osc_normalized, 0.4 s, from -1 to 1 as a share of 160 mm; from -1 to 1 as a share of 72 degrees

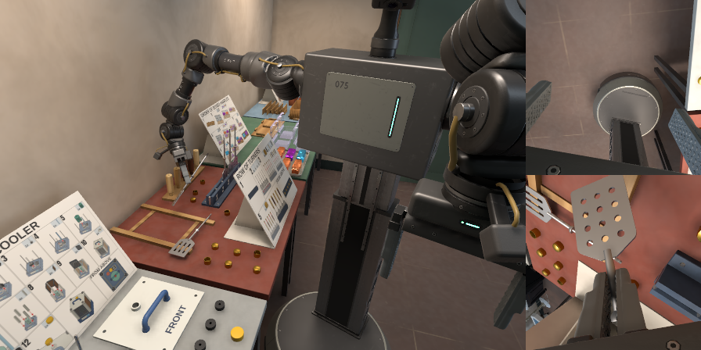R 175 -616 132, 22 56 -80, -55 -60 -58, 7. L 581 252 465, 0 0 -100, 0 -100 0, 110. Camera 917 219 747, -74 -48 -47, -56 83 3

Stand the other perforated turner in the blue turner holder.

[-0.576, 0.056, 0.245, 0.165, 0.421, -0.231, 1.00, 0.000, 0.000, 0.000, 0.000, 0.000, 0.000, -1.00]
